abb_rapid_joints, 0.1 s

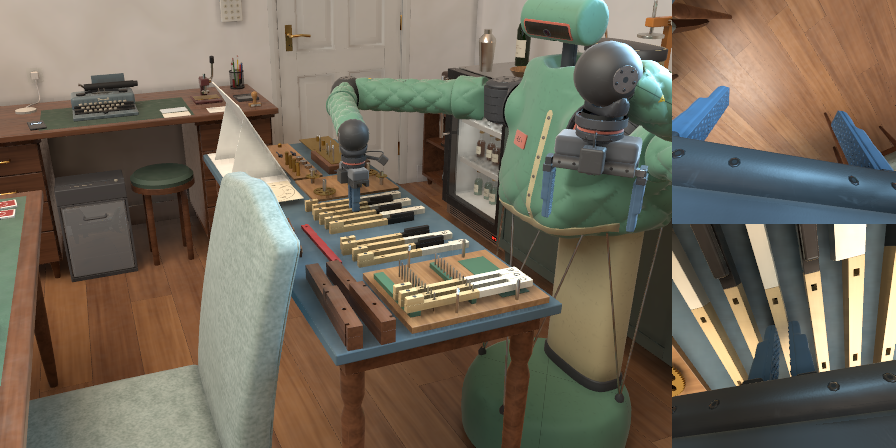R joints 86 52 -89 127 -93 90 -105, 604 -173 844, 0 0 -100, 0 100 0, 12. L joints 142 83 -115 91 96 -116 48, 597 752 1165, 0 0 -100, -64 77 0, 110. Torso joints 533. Camera 1269 1499 1557, -31 -86 -39, -94 35 -2
T_ROB_R: MoveAbsJ [86.1,52.3,-88.8,126.9,-93.2,89.7,-105.2], vmax, fine, tool0;
T_ROB_R: g_MoveTo 11.7;
T_ROB_L: MoveAbsJ [142.4,83.2,-115.2,91.2,96.3,-116.2,48.1], vmax, fine, tool0;
T_ROB_L: g_MoveTo 110.0;
Set_torso [533.2];

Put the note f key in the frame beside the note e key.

T_ROB_R: MoveAbsJ [86.7,52.2,-88.3,127.0,-92.3,90.3,-105.1], vmax, fine, tool0;
T_ROB_R: g_MoveTo 0.0;
